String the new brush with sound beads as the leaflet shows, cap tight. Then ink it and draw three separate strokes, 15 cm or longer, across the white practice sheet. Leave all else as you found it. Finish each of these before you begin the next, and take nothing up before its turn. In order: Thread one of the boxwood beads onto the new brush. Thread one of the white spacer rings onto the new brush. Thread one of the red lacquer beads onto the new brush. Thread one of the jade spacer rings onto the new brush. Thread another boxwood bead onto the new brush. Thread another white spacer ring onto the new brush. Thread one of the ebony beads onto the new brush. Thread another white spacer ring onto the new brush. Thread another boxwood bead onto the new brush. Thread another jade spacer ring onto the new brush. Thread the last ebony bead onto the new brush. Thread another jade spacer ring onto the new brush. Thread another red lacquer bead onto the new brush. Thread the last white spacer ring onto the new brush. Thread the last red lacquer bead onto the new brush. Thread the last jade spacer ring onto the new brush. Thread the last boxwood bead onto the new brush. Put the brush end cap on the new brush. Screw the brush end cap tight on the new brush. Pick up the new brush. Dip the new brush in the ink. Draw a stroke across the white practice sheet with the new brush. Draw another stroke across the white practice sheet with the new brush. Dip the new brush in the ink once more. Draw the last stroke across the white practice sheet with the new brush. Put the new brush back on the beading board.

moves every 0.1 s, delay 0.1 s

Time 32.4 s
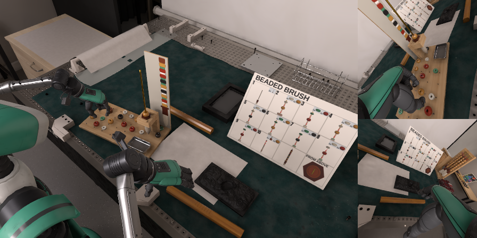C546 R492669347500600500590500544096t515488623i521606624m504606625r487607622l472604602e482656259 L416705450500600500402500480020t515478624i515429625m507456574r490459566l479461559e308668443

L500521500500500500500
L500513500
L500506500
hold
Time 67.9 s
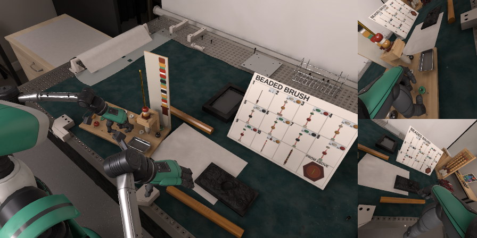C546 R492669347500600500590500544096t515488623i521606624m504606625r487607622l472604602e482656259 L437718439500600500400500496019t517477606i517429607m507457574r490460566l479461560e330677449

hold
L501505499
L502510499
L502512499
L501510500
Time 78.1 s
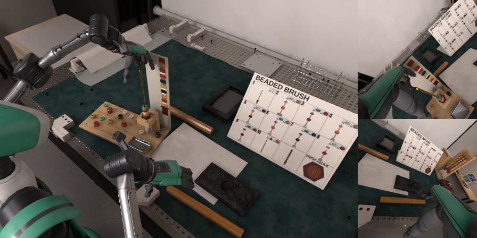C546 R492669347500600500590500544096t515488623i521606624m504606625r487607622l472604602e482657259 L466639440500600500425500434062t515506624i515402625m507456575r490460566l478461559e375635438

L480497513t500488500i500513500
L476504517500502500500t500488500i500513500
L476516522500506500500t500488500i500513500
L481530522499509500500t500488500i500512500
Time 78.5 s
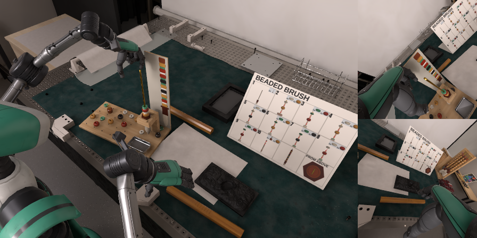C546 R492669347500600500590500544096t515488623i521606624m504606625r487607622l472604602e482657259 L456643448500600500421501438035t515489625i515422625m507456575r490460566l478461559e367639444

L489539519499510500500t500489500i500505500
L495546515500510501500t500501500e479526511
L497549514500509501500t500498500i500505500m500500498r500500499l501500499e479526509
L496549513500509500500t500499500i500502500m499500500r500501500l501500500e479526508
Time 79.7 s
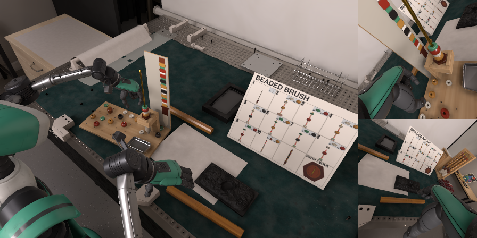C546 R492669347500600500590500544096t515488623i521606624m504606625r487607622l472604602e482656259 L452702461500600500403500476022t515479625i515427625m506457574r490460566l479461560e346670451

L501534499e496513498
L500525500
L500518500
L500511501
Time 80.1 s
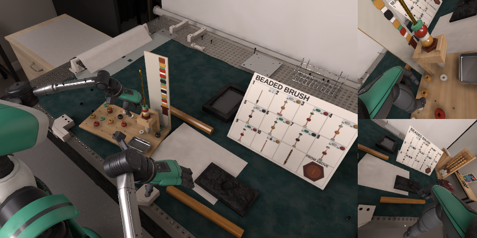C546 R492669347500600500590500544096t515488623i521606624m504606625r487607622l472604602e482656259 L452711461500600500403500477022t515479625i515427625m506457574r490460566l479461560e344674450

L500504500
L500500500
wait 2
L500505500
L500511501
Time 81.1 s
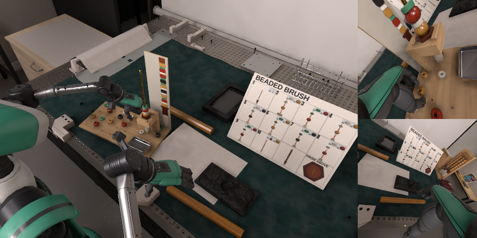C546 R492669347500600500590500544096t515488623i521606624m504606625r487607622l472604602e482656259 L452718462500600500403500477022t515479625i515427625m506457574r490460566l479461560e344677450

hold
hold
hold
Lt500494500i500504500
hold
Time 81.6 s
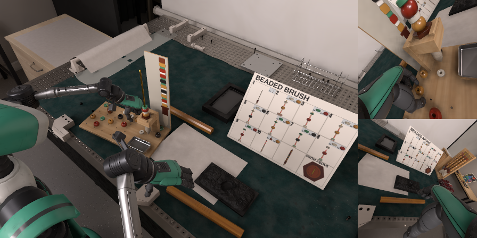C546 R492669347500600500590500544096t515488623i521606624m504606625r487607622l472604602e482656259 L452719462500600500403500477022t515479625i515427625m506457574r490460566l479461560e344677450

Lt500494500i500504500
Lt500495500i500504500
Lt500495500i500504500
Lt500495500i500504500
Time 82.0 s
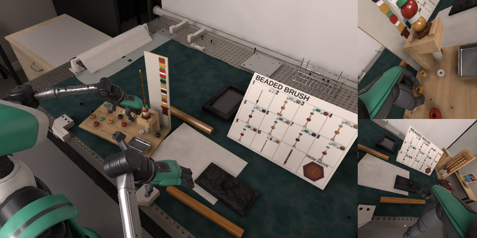C546 R492669347500600500590500544096t515488623i521606624m504606625r487607622l472604602e482656259 L452719461500600500403501477012t515471625i515432626m506457574r490460566l479461560e344677450

Lt500497499i500503499l500500499
Lt500493498i500507498m500500498r500500498l500500498
Lt500489496i501511497m500500497r500500497l500500497
Lm500500497r500500497
Lt501489497i502512497m500500497r500500497l501500497
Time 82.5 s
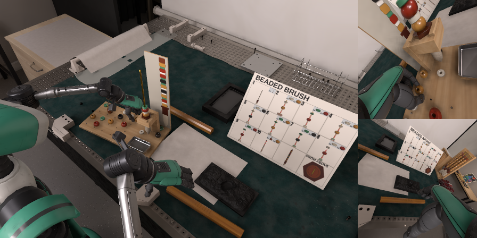C546 R492669347500600500590500544096t515488623i521606624m504606625r487607622l472604602e482656259 L452719462500600500403500477010t515470624i515433625m506456572r490460564l479461557e344677450

Lm500500497r500500497
Lm500500497r500500497l501499498
Lm500500497r500500497l500500498
hold
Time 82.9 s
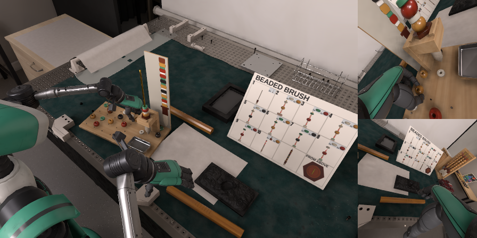C546 R492669347500600500590500544096t515488623i521606624m504606625r487607622l472604602e482656259 L452719462500600500403501477010t515470624i515434625m506456568r491460560l479460554e344677450

L500498500m500500497r500499497l500500498
L500494501
L500486500m500500497l500499498
L500477499
L500467498500499501500m500499498r499499499l500499499
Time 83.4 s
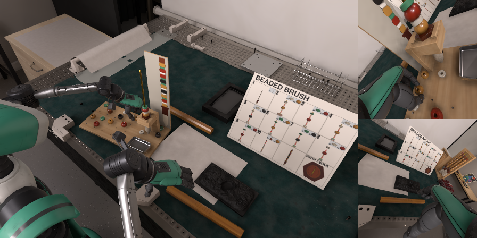C546 R492669347500600500590500544096t515488623i521606624m504606625r487607622l472604602e482656259 L452715462501600500403501477010t515470624i515434625m506456564r491459557l479460552e344676450

L499459497500497501500
L498453496500495500500e504480503
L498450494500493500500r500498499e505477503
L499448491500492500500e507477502
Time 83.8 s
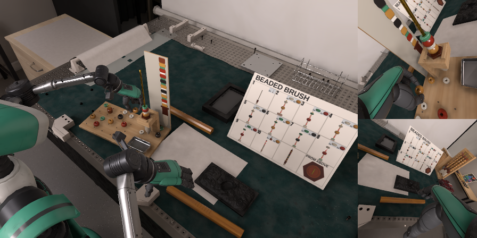C546 R492669347500600500590500544096t515488623i521606624m504606625r487607622l472604602e482656259 L452698460500600500404500472011t515470624i515434625m506455563r490458556l478459551e346668451

L499449487499492500500
L498450486500492500500
L497451486500492501500
L496450487500491501500
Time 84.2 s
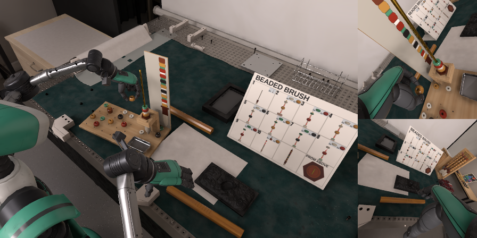C546 R492669347500600500590500544096t515488623i521606624m504606625r487607622l472604602e482657259 L451677455500600500408501461011t515470624i515434625m506455563r490457556l478459551e350660451

L497448488500492500500
L498448487500492500500e514470495
L498448486500492500500
L499449486500491500500
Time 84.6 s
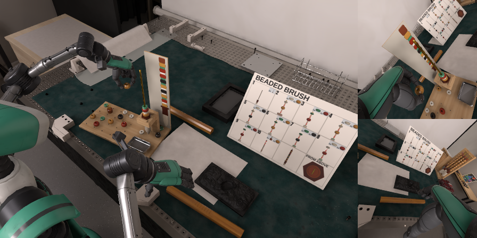C546 R492669347500600500590500544096t515488623i521606624m504606625r487607622l472604602e482657259 L449654449500600500414500449011t515470624i515434625m506455563r490457556l478459551e356648449

L500448487500492500500
L502450487500492501500
L505452486500492501500
L515463486500492500500
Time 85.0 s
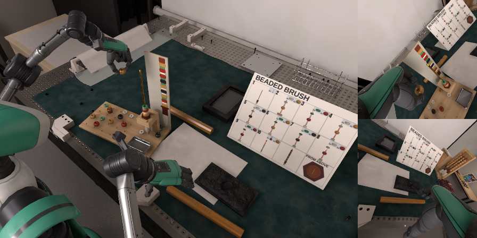C546 R492669347500600500590500544096t515488623i521606624m504606625r487607622l472604602e482657259 L450635445500600500420500440011t515470624i515434625m506455563r490457556l478459551e364635443

L529481488501494500500e528478479
L535497490501496500500
L531504492
L522507495
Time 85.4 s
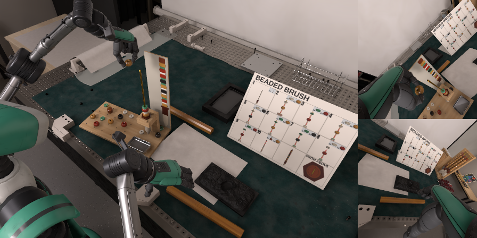C546 R492669346500600500590500544096t515488623i521606624m504606625r487607622l472604602e482656259 L462629439499600500425500434011t515470624i516434625m506455563r490457556l478459551e375629435

L513504497
L507502498
hold
hold
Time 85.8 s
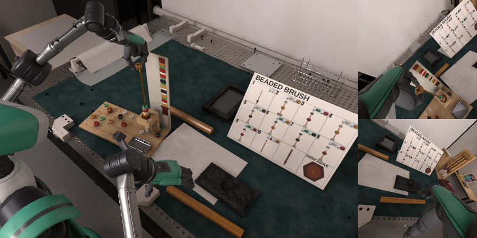C546 R492669347500600500590500544096t515488623i521606624m504606625r487607622l472604602e482656259 L466630438500600500425500434011t515470624i516434625m506455563r490457556l478459551e378629434

L500499500
hold
hold
L500501501
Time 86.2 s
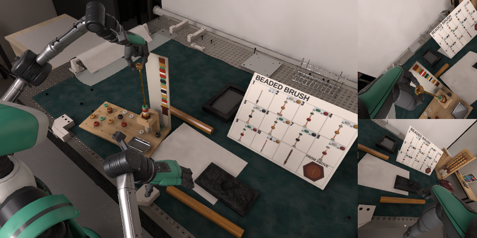C546 R492669347500600500590500544096t515488623i521606624m504606625r487607622l472604602e482656259 L466630438500600500425500434011t515470624i516434625m506455563r490457556l478459551e378629434

L500503502
L500504503
L500504502
L500504501
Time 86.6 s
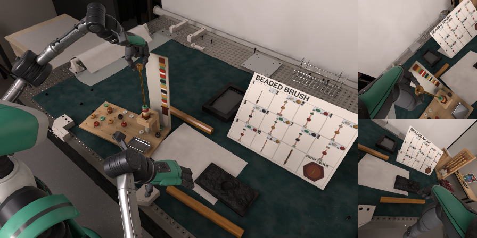C546 R492669347500600500590500544096t515488623i521606624m504606625r487607622l472604602e482656259 L467632439500600500425500434011t515470624i516434625m506455563r490457556l478459551e378630434

L500504500
L500503500
L500503500
L500503500
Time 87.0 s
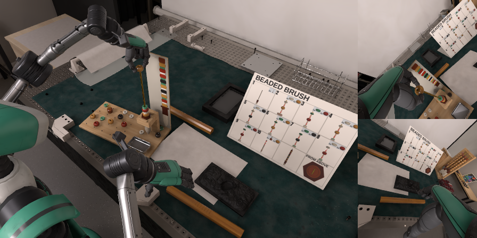C546 R492669347500600500590500544096t515488623i521606624m504606625r487607622l472604602e482656259 L467633439500600500425500434011t515470624i516434625m506455563r490457556l478459551e378631435

L500504500
L500504500
L500504500
L500503501
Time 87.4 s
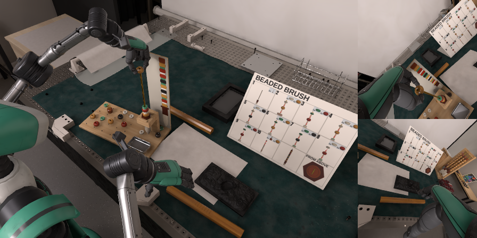C546 R492669347500600500590500544096t515488623i521606624m504606625r487607622l472604602e482656259 L467635439500600500425500434011t515470624i516434625m506455563r490457556l478459551e378632436

L500504501
L500505500
L500505499
L500503499
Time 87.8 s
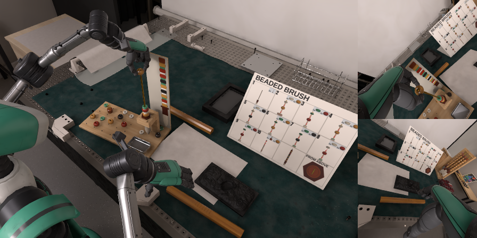C546 R492669347500600500590500544096t515488623i521606624m504606625r487607622l472604602e482656259 L467637439500600500425500434011t515470624i516434625m506455563r490457556l478459551e377633436

hold
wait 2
Lt502491498i501509498l500499500
Lt501501501i499497501m500500501
Lt500520503i499482503m500501505r500502502l500500501
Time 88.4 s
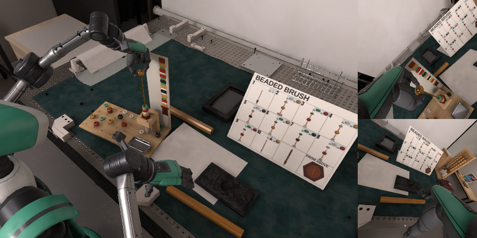C546 R492669347500600500590500544096t515488623i521606624m504606625r487607622l472604602e482656259 L467637439500600500425500434011t516470624i515433625m506455563r490457556l478458551e377634437

Lt499534500i499468500m500500506r500501503
Lt500534498i501467497m500500506r500503507l501503505
Lm500500506r500501508l501503505
Lt500512497m500501505l501502506
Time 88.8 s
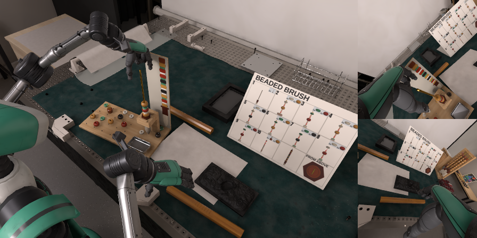C546 R492669347500600500590500544096t515488623i521606624m504606625r487607622l472604602e482656259 L467637439500600500425500434062t515504625i515399625m506456570r490460561l479460554e377634437

hold
Lr500500501
hold
hold
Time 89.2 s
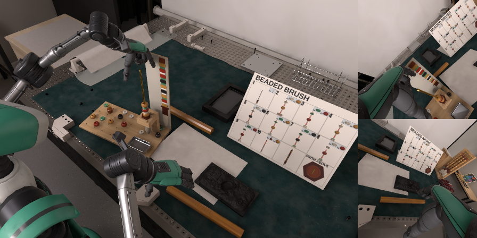C546 R492669347500600500590500544096t515488623i521606624m504606625r487607622l472604602e482656259 L467637439500600500425500434071t515512623i515395624m506457574r490460566l479461559e377634437

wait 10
L496500504t500488502i500505502
L492499509t500484501i500510501
L485498516t500484497i500514501
L479499521t500488490i500512496
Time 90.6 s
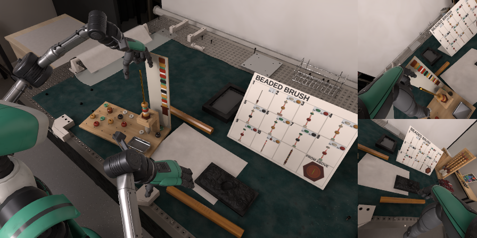C546 R492669347500600500590500544096t515488623i521606624m504606625r487607622l472604602e482656259 L463637444500600500425500434047t515495622i516408625m506457574r490460566l479461559e375634438

L475508525499502500500t501488483i500512488e473510516
L474519526500505500500t501491487i501512483e468516519
L477533523500506500500t501489492i501510487e468524519
L482543520500506500500t500491497i501510494e471530517
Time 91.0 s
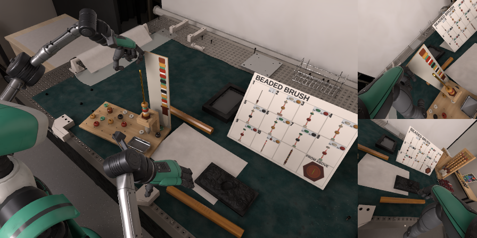C546 R492669347500600500590500544096t515488623i521606624m504606625r487607622l472604602e482657259 L453647454500600500421500439026t517481607i517424608m506457574r490460566l479461559e363641446

L485545517500506500500t500498499i500501498e471528513
L484546516500506500500t500497499i500503499m500500498r500500498l500499499
L483547516499506500500t500499500i500503500m500500501r500500501l500500501
L485546517499506500500t500498500m500500501r500500501l500500501
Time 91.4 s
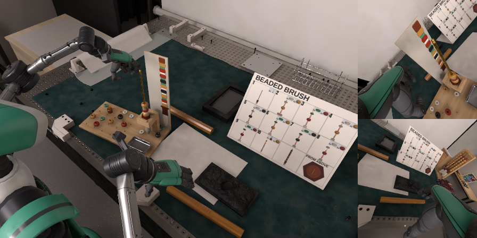C546 R492669346500600500590500544096t515488623i521606624m504606625r487607622l472604602e482656258 L448663460501600500416501445020t517477606i517428607m506457573r490460565l479461559e351653450

L487545518500506501500t500501500i500501500
L488544517500506501500t500499499i500503499m500500499r500500499l500500499
L488543516500506500500t500499500i500501500m500499500r500501500l500499500
L487544516500506499500i500501500r500501500e476517500
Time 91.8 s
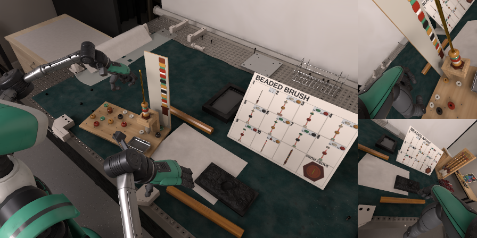C546 R492669347500600500590500544096t515488623i521606624m504606625r487607622l472604602e482656259 L442684468500600500411500454018t517476606i517431607m506456574r490460566l479461559e341663451

L486547517500506500500i500499501m500500501l500500501e477515499
L486548518500506500500r500499500
L489546515500505500500
L492546508500504500500
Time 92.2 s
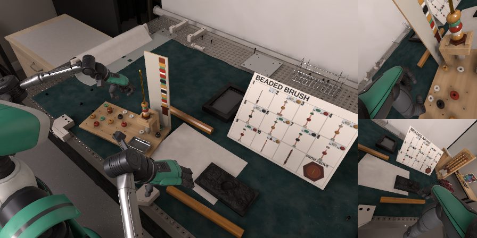C546 R492669347500600500590500544096t515488623i521606624m504606625r487607622l472604602e482657259 L437702474500600500408500460018t517476606i517430608m506456575r490460566l479461560e333669451

L496540502
L499532499
L499522499
L499514500
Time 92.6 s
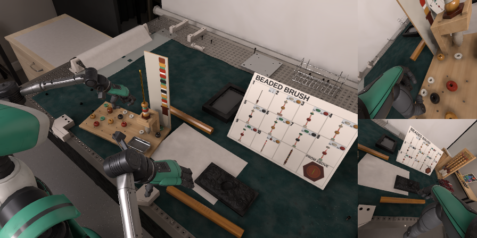C546 R492669347500600500590500544096t515488623i521606624m504606625r487607622l472604602e482657259 L436716475500600500408500462018t517476606i517430608m506456575r490459566l479461560e331674450

L499507500
L499502500
hold
hold
L501505501
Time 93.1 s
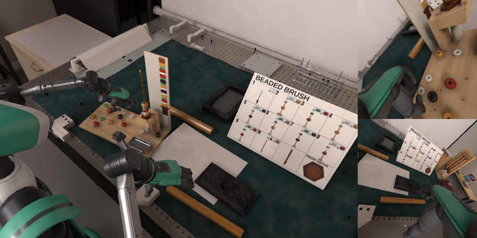C546 R492669347500600500590500544096t515488623i521606624m504606625r487607622l472604602e482657259 L436717475500600500408500462018t517476606i517430608m506456575r490459566l479461560e330675450

L501511502
L500513501
L498511500
L498508500
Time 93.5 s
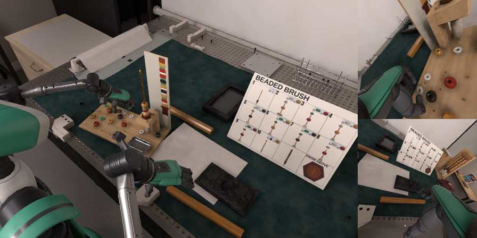C546 R492669347500600500590500544096t515488623i521606624m504606625r487607622l472604602e482657259 L436722475500600500408500462018t517476606i517430608m506456575r490459566l479461560e331676449

L499506500
L500503500
hold
hold
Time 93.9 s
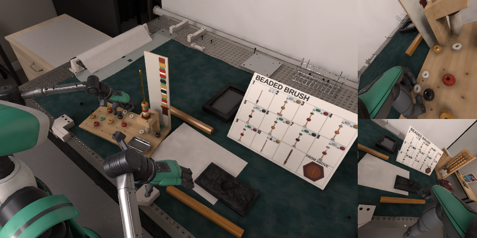C546 R492669347500600500590500544096t515488623i521606624m504606625r487607622l472604602e482657259 L436724475500600500408500462018t517476606i517430608m506456575r490459566l479461560e330677449

Lt501495500i501505500
hold
Li500505500
Li500505500
Lt500499500i500505500
